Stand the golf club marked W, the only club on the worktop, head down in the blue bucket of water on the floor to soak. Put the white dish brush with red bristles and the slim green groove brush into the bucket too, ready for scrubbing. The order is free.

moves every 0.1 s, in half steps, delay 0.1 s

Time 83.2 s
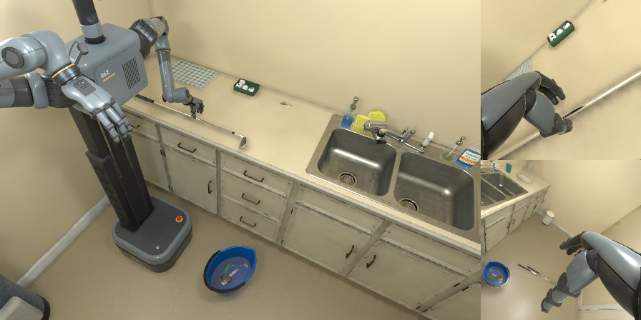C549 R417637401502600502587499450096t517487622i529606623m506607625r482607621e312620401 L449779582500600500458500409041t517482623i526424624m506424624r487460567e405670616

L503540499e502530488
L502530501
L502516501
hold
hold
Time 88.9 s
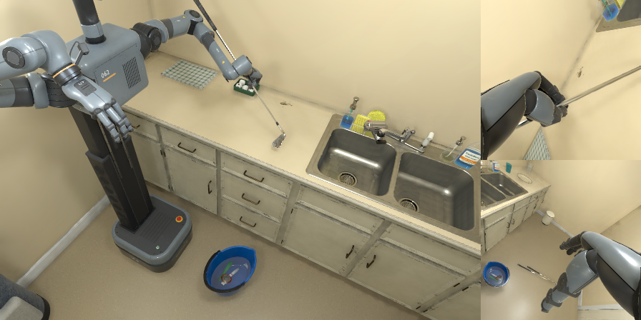C549 R418637401502600502587499450096t517487622i529606623m506607625r482607621e312620401 L524720573483595524427504431000t517456621i524446624m506453621r486457555e449658607

hold
L497496501
hold
hold
L516482479498512499500
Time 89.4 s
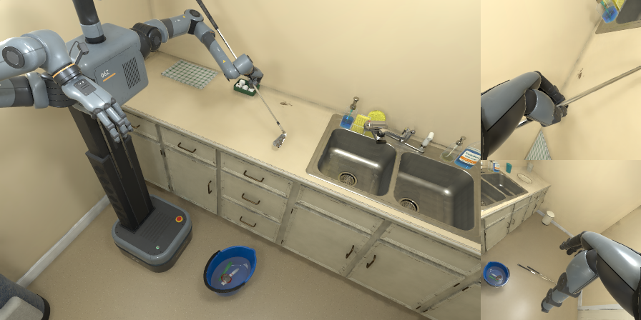C549 R418637401502600502587499450096t517487622i529606623m506607625r482607621e312620401 L524720573483596524427504432000t517456621i524446624m506453621r486457555e449657606

L532468456500524500500
L543464434502532501500
L547468418503536499500t503475487m500508496
L544470410503536499500
L538472409503536499500
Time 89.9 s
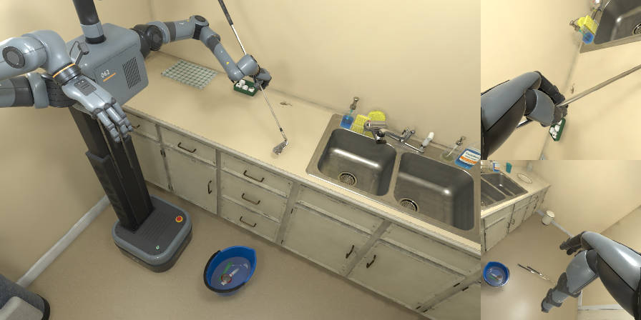C549 R418637401502600501587499450096t517487622i529606623m506607625r482607621e312620401 L534713558488594531412505452000t517456621i524446625m506453621r486457555e456661601

L531478410503538499500
L525484409503538499500
L526486407501538498500
L526486406501538498500
L524486402501538498500
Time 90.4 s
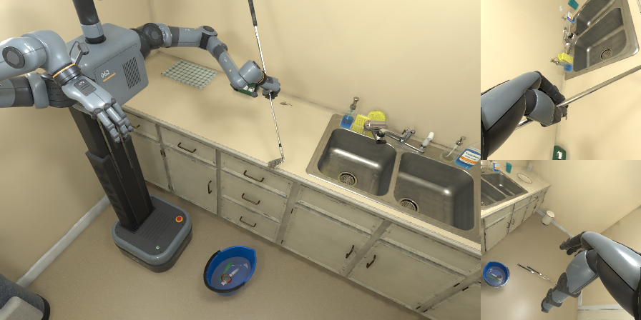C549 R418637401502600501587499450096t517487622i529606623m506607625r482607621e312620401 L543709534499592538401505486000t517456621i524446625m506454621r486457555e466667588

L520490400502538501500e533502450
L515492402502536501500
L512492403501538498500
L512494403501538498500
L514492404501538498500
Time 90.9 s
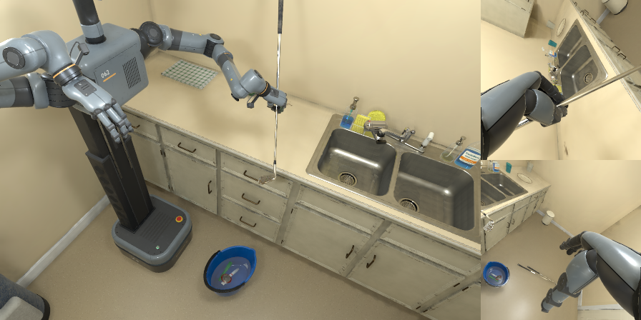C549 R418637400502600502587499450096t517487622i529606623m506607625r482607621e312620401 L549707508513590541402504521000t517456621i524446625m506454621r486457555e475669574

L513494405500538500500
L510498406502538501500
L509500408503538499500
L507500409501538498500
L502498409500538500500
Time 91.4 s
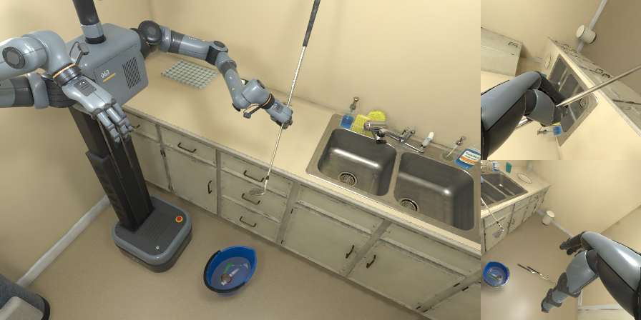C549 R418637401502600502587499450096t517487622i529606623m506607625r482607621e312620401 L553706482528588539416503554000t517456621i524446625m506454621r486457555e480670559

L499498411500538500500e511492452
L499504416501538498500e510490455
L499508420503538499500
L499510420503538499500
L499510420501538498500
